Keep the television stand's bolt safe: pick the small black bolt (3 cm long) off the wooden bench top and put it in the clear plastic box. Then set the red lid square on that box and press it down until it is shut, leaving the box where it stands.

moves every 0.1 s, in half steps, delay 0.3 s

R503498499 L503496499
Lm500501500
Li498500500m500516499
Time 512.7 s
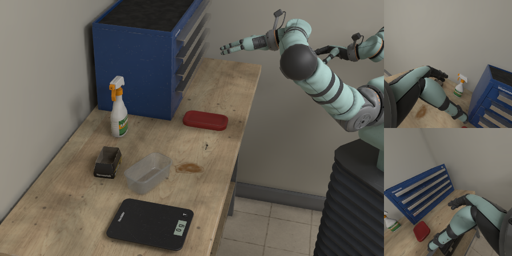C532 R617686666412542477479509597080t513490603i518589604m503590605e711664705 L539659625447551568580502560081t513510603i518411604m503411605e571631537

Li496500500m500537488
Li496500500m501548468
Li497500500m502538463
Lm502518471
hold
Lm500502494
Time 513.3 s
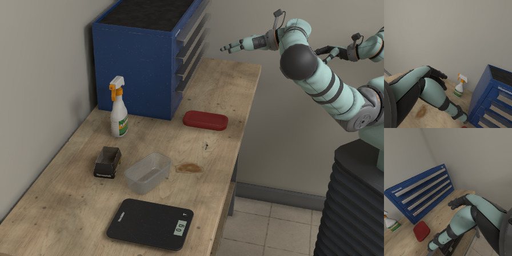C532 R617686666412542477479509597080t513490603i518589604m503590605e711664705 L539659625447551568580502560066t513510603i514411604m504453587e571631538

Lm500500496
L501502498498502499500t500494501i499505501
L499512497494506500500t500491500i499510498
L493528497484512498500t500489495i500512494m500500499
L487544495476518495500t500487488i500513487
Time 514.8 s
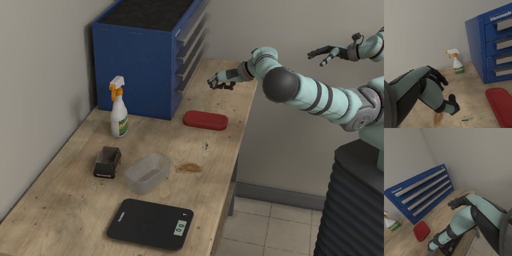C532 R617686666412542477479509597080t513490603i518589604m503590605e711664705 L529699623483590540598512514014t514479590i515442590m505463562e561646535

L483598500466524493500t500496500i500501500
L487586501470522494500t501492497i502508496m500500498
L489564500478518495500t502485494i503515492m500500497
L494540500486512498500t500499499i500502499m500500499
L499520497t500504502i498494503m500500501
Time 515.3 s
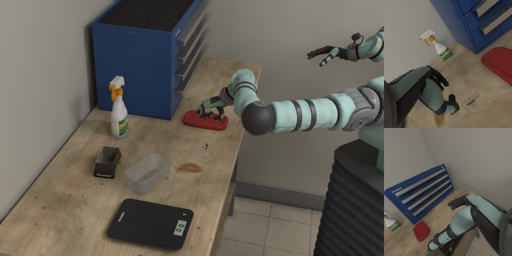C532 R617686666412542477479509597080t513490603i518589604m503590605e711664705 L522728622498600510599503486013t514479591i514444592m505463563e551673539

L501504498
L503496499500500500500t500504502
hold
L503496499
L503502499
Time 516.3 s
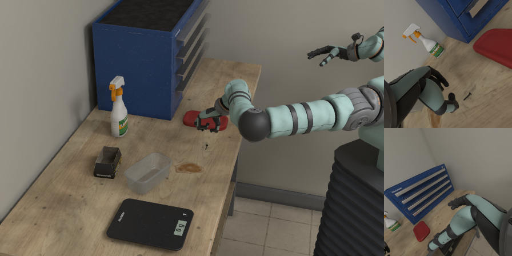C532 R617686666412542477479509597080t513490603i518589604m503590605e711664705 L521739621500600500598500479011t515477590i514445592m505463562e549680542

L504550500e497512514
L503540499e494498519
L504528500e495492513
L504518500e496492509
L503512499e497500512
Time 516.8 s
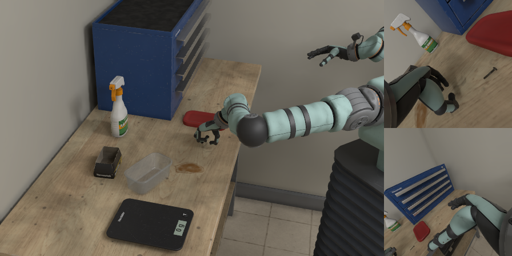C532 R617686666412542477479509597080t513490603i518589604m503590605e711664705 L521753622500600500598500479011t515477590i514445592m505463562e549686545

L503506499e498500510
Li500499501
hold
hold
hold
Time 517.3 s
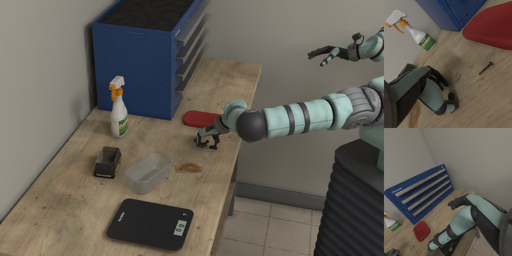C532 R618686666412542477479509597080t513490603i518589604m503590605e711664705 L521757622500600500598501479010t515477590i515445591m505463562e548684547

L503496499
L502484501i500499502
L505464509
L514448519
L524442536i500500499
L531444551
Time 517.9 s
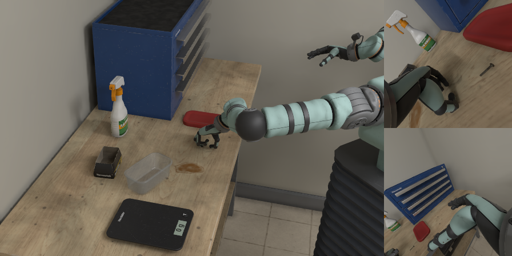C532 R617686666412542477479509597080t513490603i518589604m503590605e711664705 L521755622500600500598500479011t515477590i515444592m505463562e548683547

L534452559
L533460557498500499500
L526470543
L517480526
hold
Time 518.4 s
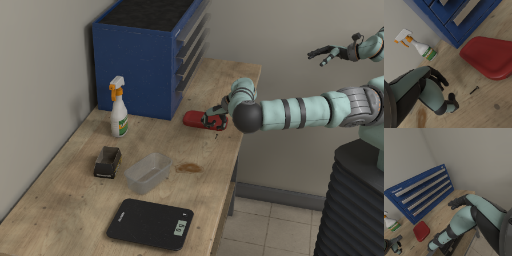C532 R617686666412542477479509597080t513490603i518589604m503590605e711664705 L528741634500600500598500479011t515477590i515444592m505463562e546681555

L504494502
hold
hold
hold
hold
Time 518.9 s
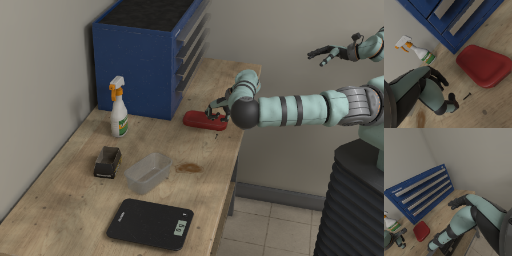C532 R617686666412542477479509597080t513490603i518589604m503590605e711664705 L530738640500600499598500479011t515477590i515444591m505463562e545682561

hold
L505494498
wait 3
L503506499
L503518499500502500500
L502536501502504501500e500504506
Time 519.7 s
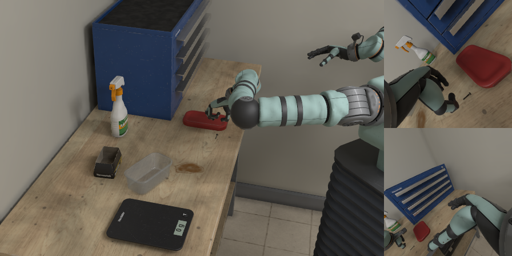C532 R617686666412542477479509597080t513490603i518589604m503590605e711664705 L531738640500600499598500479011t515477590i515444591m505463562e545682561

L504550502502504501500e498498514
L504554500500504500500e498500514
L504550500500504500500e498502514
L503538499e498500514
L503524499e499500513
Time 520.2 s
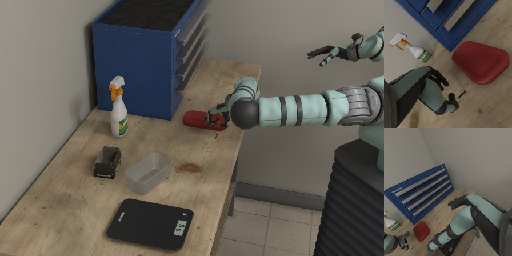C532 R617686666412542477479509597080t513490603i518589604m503590605e711664705 L531746640500600500597500477011t515477590i515444591m505463562e545683562

L503512499e500500511
L503506499e500500506
hold
Li500500501
hold
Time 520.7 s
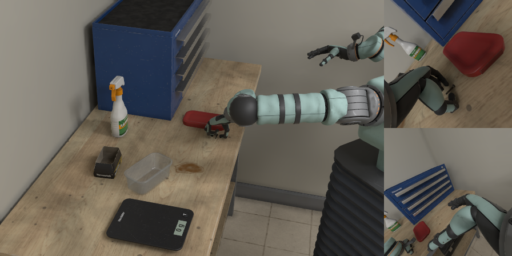C532 R617686666412542477479509597080t513490603i518589604m503590605e711664705 L531756640500600500597500475011t515477590i515444591m505463562e545682565

hold
Lt500495500i500504501
hold
L503500499500502500500i500504501
Li500504500
Li500504500
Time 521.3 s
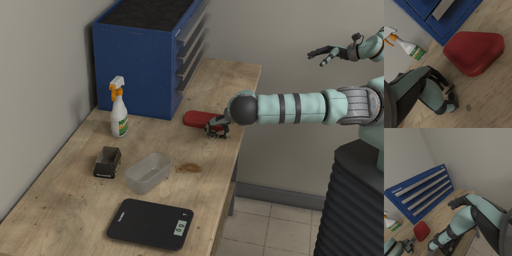C532 R617686666412542477479509597080t513490603i518589604m503590605e711664705 L531756640500600500597500475009t515475590i515445591m505463562e545682566

Lt500499500i500504500
Lt500499500i500504501
Lt500498500i500504501
L503500499t500497500i500504501
Lt500496500i501504500
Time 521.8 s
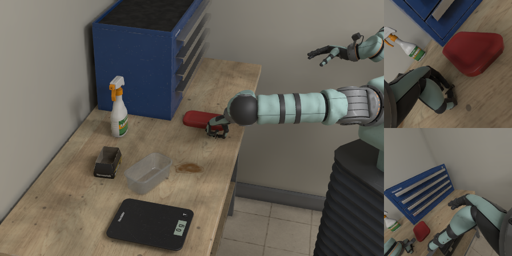C532 R617686666412542477479509597080t513490603i518589604m503590605e711664705 L531757640500600500597500474002t515472590i515451591m505463562e545682565

Lt500496500i501504500
Lt500496500
Lt500501500i500499501
Lt500499499i500501499m500500499
Lt500498498i500503498m500500497
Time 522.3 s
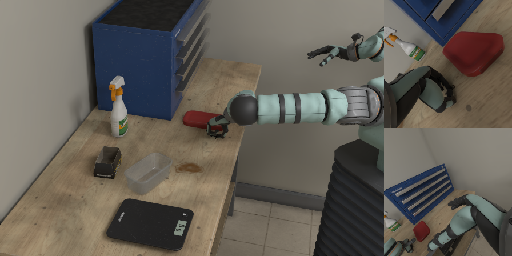C532 R617686666412542477479509597080t513490603i518589604m503590605e711664705 L531756640500600500597500474000t515468590i516456591m505463562e545682565

hold
Li500503499m500500497
L503496497m500500497
L503492497
L503486499m500500497
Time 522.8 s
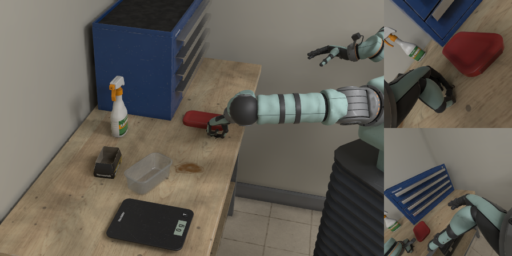C532 R617686666412542477479509597080t513490603i518589604m503590605e711664705 L531757640500600500597500474000t515467589i516456590m505463560e545682565

L503478499
L503468499
L504458500m500499498
L504450500
L503452499
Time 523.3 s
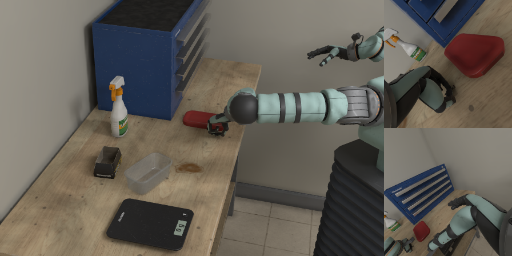C532 R617686666412542477479509597080t513490603i518589604m503590605e711664705 L531754640500600500597500474000t514467589i516456591m505463556e545681565

L503464499
L502478501
L502488501
hold
hold
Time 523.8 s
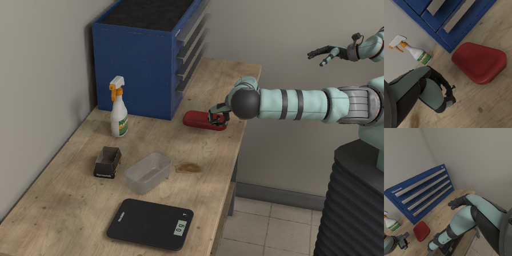C532 R617686666412542477479509597080t513490603i518589604m503590605e711664705 L531743640500600500597500474000t514467589i516456591m505462554e545675563

hold
L497490492500496500500
L490480483500492500500
L479466468500484500500
L465458453500478500500
L453462440500470500500
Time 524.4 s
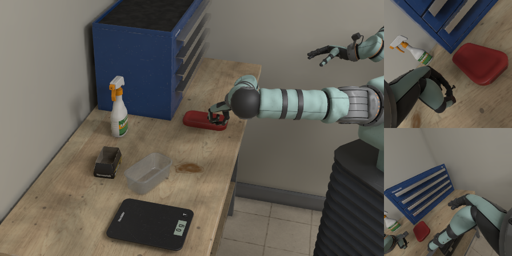C532 R617686666412542477479509597080t513490603i518589604m503590605e711664705 L530742639500600500597500476000t514467589i516456591m505462554e545674562

L444472430499466502500
L440484424499464502500
L437492422500462500500
L435496420498460499500
L437496421497460501500
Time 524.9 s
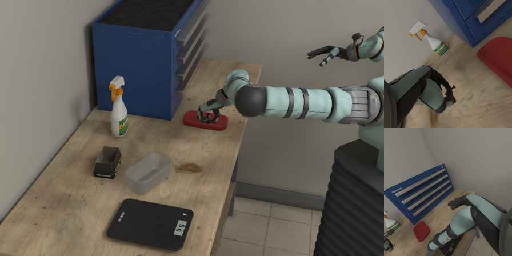C532 R617686666412542477479509597080t513490603i518589604m503590605e711664705 L519734626500600501600500498000t514467589i516456591m505462554e547668553

L437496421499460502500
L437496421499460502500
L435494420499460502500
L437494421499460502500
L437496421499462502500
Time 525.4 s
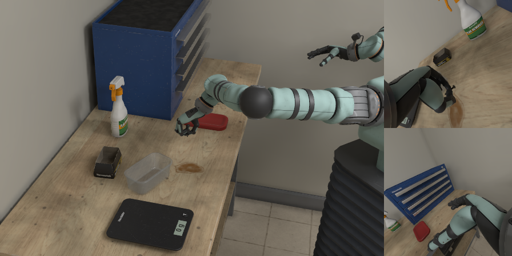C532 R617686666412542477479509597080t513490603i518589604m503590605e711664705 L501733604501600501594499535000t514467589i516456591m505462554e549665546

L437496421499462502500
L443496427499464502500
L451496439499470502500
L466496456499478502500
L481496473497486501500
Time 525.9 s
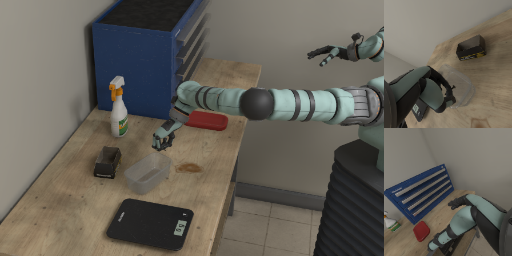C532 R617686666412542477479509597080t513490603i518589604m503590605e711664705 L482733582500600501574499567000t514467589i516456591m505462554e549666545

L494496489
hold
hold
hold
L503506499t501498500i501504498
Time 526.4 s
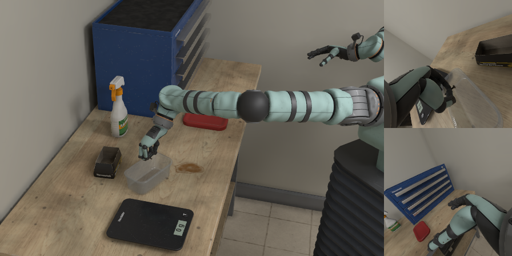C532 R617686666412542477479509597080t513490603i518589604m503590605e711664705 L474733571500600500560500580000t514467589i516456591m505462554e548669548

L503518499
L502536501
L502550501502500501500
L504558502
L504558502
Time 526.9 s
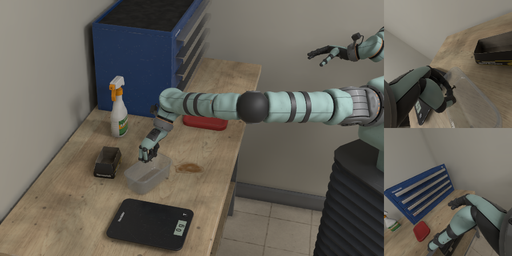C532 R617686666412542477479509597080t513490603i518589604m503590605e711664705 L474736571500600500561500580000t515468590i516457591m505462554e548670549

L503546499
L503532499
L504518500
L504508500
hold
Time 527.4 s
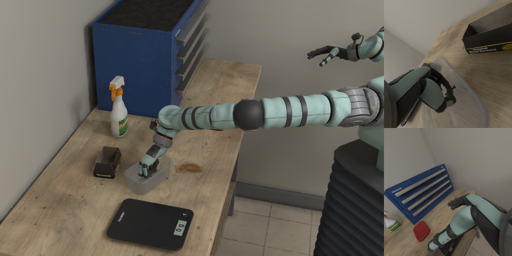C532 R617686666412542477479509597080t513490603i518589604m503590605e711664705 L473752572500600500560500580000t515468590i516457591m505462554e546678552

hold
L503496499
hold
Lt500498500i500502498
Lt500499500i500501499
Lt500501500i500499500
Lt500502500i500499500
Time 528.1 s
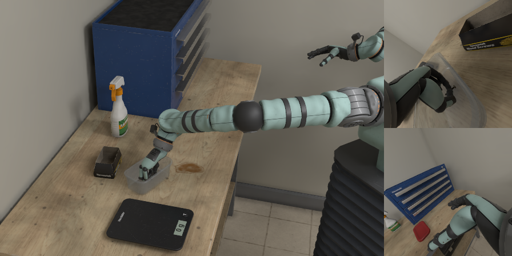C532 R617686666412542477479509597080t513490603i518589604m503590605e711664705 L474754572500600500561500580000t515468590i516457591m505462554e546680553

Lt500503500i500498500
Lt500503500i500496500
Lt500506500i499492500m500501504
Lt500504500m500500505
Li499495500m500500505
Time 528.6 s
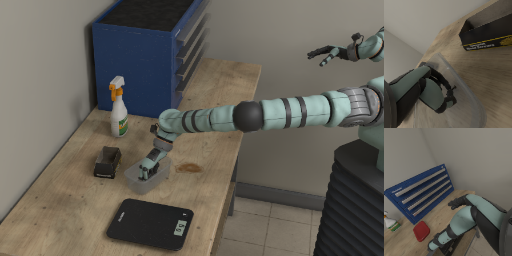C532 R617686666412542477479509597080t513490603i518589604m503590605e711664705 L474754572500600500561500580000t515470590i516455591m505462554e546680553

Lm500500505
L503494499t500501500
L503484499
L504472500
L504448500
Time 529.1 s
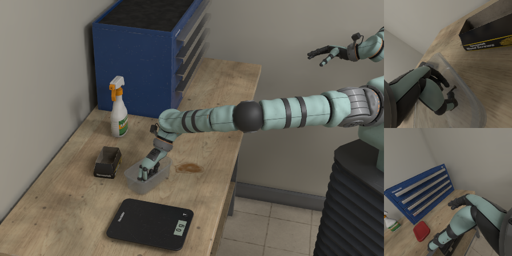C532 R617686666412542477479509597080t513490603i518589604m503590605e711664705 L474754572500600500561500580006t515474590i515447591m505463560e546680553

L503428499
L503422499
L503424499
L503442499
L503464499
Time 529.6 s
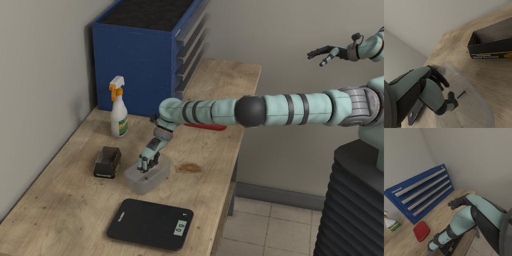C532 R617686666412542477479509597080t513490603i518589604m503590605e711664705 L474742572500600500561500580007t515474590i515447591m505463562e547674550

L503480499
hold
hold
hold
Lt500501502i499497502m500500502
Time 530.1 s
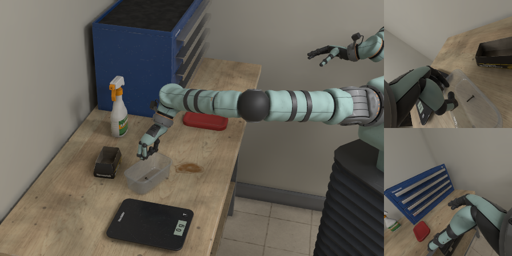C532 R617686666412542477479509597080t513490603i518589604m503590605e711664705 L474732572500600500561500580007t515474590i515447591m505463562e548668548

Lt500511509i498485506m499497510
Lt499532512i499464506m498478530
Lt499546504i501452499m497445533
Lt498545493i503461494m499432519
Lt497531487i504474491m500447503
Lt499515489m501473494
Lm500489495
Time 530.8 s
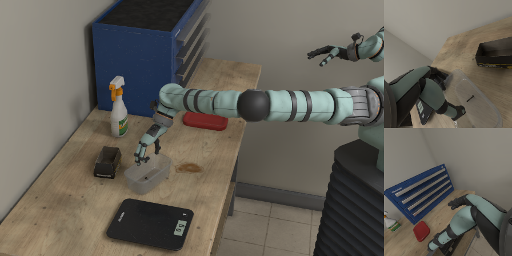C532 R617686666412542477479509597080t513490603i518589604m503590605e711664705 L474732572500600500561500580076t514509602i514407597m503433597e548668548

hold
L504494502501498503500t500496504i501506505m500504504
L505492509503492503500m500504504
L508490518503482508500i500506505m500505504
L510486528505472513500t500497502i500506504m500505503
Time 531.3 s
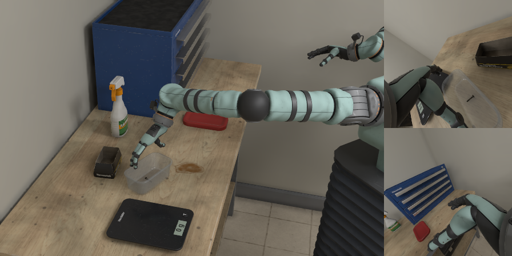C532 R617686666412542477479509597080t513490603i518589604m503590605e711664705 L474732572500600500560500580081t513531589i517390590m503390592e548668548

L511482537510464517500
L512480544511458520500t500498501m500503502
L515480547513454521500t500497502
L515482549516454519500t500497502
L515482547519456516500t500499500i500502501m500501500
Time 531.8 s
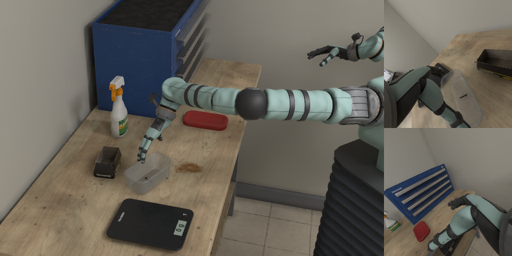C532 R617686666412542477479509597080t513490603i518589604m503590605e711664705 L475729579488599505539500592081t513526594i518399597m503398598e547669551

L515484547523456513500t500499500i500499500m500500501
L517486548523456512500i500499500m500500501
L518486546526456511500m500499500
L518486546527458509500t501500501
L520488547527458507500
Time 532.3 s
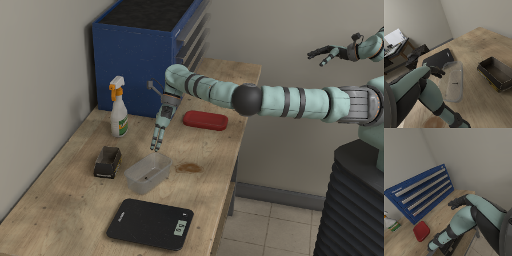C532 R617686666412542477479509597080t513490603i518589604m503590605e711664705 L478725593468594513498486599081t512522596i518400598m503399598e545671560

L522490546529458503500
L521492545532458502500
L521494545532460500500
L522494546532460496500
L523494544533460494500
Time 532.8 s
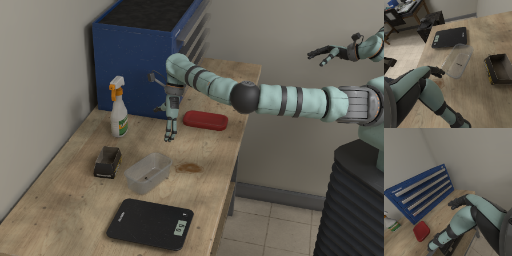C532 R617686666412542477479509597080t513490603i518589604m503590605e711664705 L482722606455587521461460583081t513522597i518399597m503398598e545672566

L525496545533460494500
L527498545532460491500
L527498545531460489500
L528500544529460486500
L528502544530460484500
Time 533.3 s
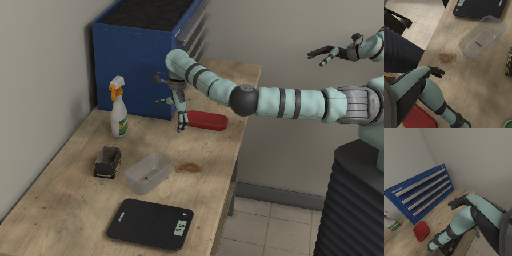C532 R617686666412542477479509597080t513490603i518589604m503590605e711664705 L487722620449582527432442546081t513522597i518399597m503398598e545676568

L528504544529462482500
L528504542527462481500
L530506543525460480500
L531506541524458479500
L533508541522458479500
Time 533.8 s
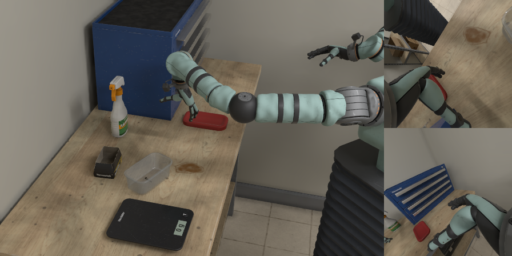C532 R617686666412542477479509597080t513490603i518589604m503590605e711664705 L494723632450581530415448500081t513522597i518399597m503398598e545683569

L533508541520458478500
L533510541518458477500
L533512541515458474500
L533512541511456474500
L535514540508456475500e515546521
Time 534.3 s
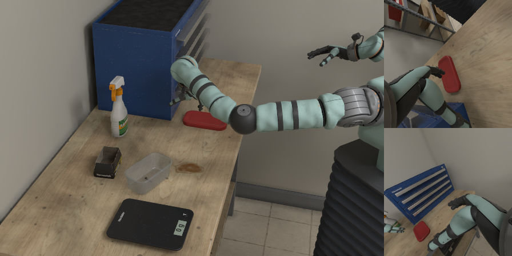C532 R617686666412542477479509597080t513490603i518589604m503590605e711664705 L502726644455585528415470457081t513522597i518399597m503398598e546692570

L535516540506456474500e517546522
L535516540503454476500
L536516538501454477500
L536518538496454477500
L535518536494458478500
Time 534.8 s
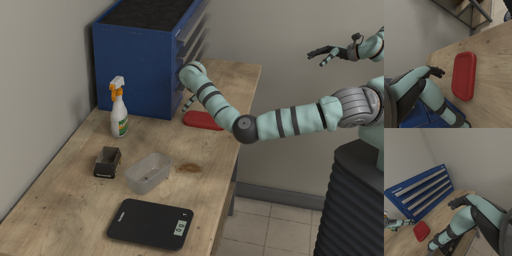C532 R617686666412542477479509597080t513490603i518589604m503590605e711664705 L511732655467593518437493423081t513522597i518399597m503398598e549704574

L532514532495462481500
L527512524495470485500
L517506516497480490500
L510500508498488495500
L506498502
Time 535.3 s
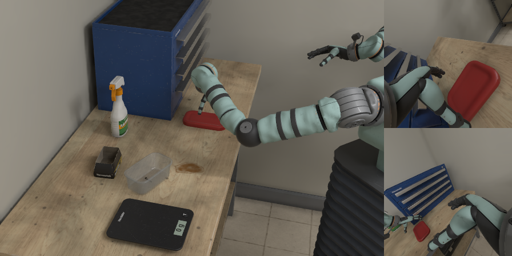C532 R617686666412542477479509597080t513490603i518589604m503590605e711664705 L520737665483598504471499404081t513522597i518399597m503398598e553711580

hold
hold
hold
L503504497
L503514497
L504526500502502501500
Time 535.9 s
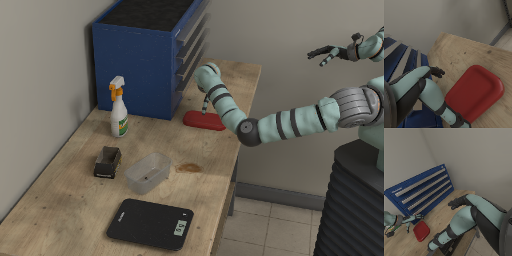C532 R617686666412542477479509597080t513490603i518589604m503590605e711664705 L521738667486599501479498402081t513522597i518399597m503398598e554712582

L504536500
L503542499500502500500
L503542499
L504532500
L504522500
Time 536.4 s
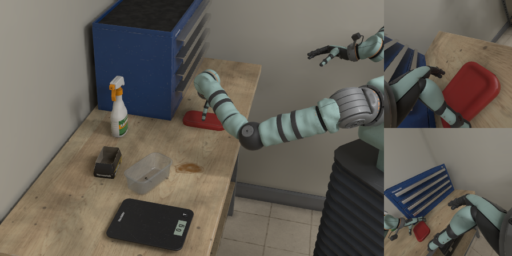C532 R617686666412542477479509597080t513490603i518589604m503590605e711664705 L522746666486599502478499403081t513522597i518399597m503398598e555715581

L503514499
L503506499
L503500499
hold
hold
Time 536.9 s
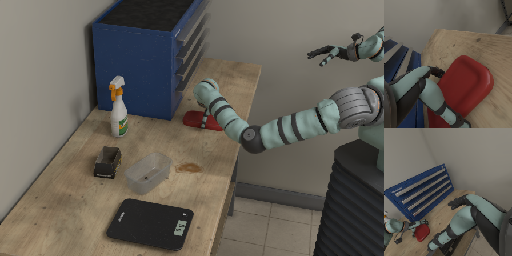C532 R617686666412542477479509597080t513490603i518589604m503590605e711664705 L522754667486599502477499403081t513522597i518399597m503398598e557718582

Lt500498501i500505503m500503502
Lt500496502i500503501m500501500
Lt500494503i500506503m500503501
Lt500496502i500503501m500504502
Li500503502m500502501
Lt500493502i500506502m500503501
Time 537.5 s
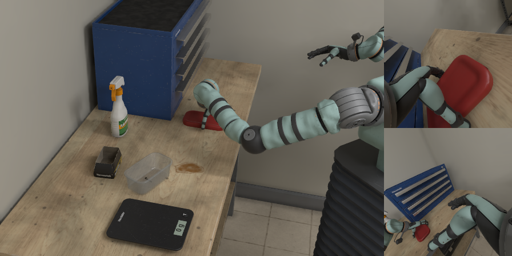C532 R617686666412542477479509597080t513490603i518589604m503590605e711664705 L522754667486599502477499403081t513520598i518402599m503400599e558719582

Lt500488504i500510504m500504501
Li500509503
Lt500489503i500509503m500504501
Li500510503m500503501
Lt501489503i500510504m500503501
L503496499
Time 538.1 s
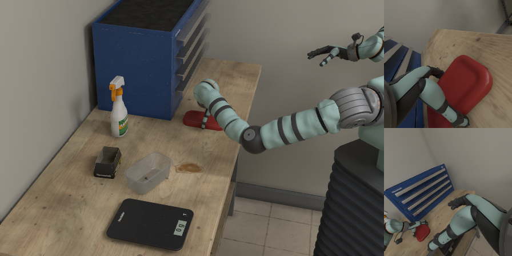C532 R617686666412542477479509597080t513490603i518589604m503590605e711664705 L522754667486599502477499403081t513514601i518406601m503405601e558719582

L503490499
L503480499
L503468499
L503458499
L503454499
L503462499
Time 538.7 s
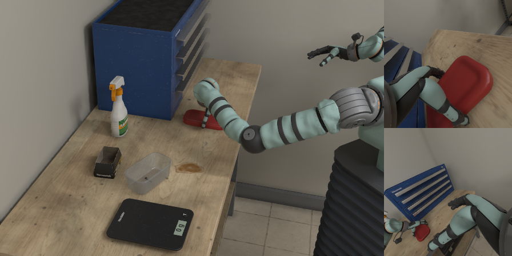C532 R617686666412542477479509597080t513490603i518589604m503590605e711664705 L522752667486599502477499403081t513513601i518406601m503406602e557718582

L504474500
hold
L503494499
hold
hold
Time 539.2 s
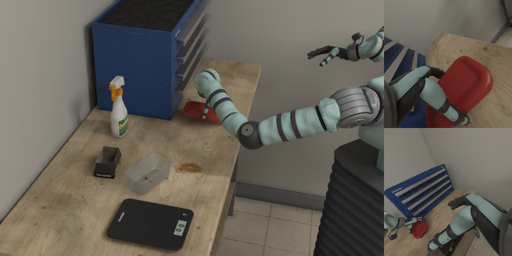C532 R617686666412542477479509597080t513490603i518589604m503590605e711664705 L522743666486599502477499403081t513513601i518406601m503406602e555714581

L504488491t499491502i499512503m500503501e502502501
L503480482
L500470468
L498460452500498500500
L491460438500492500500
L480464427502484501500
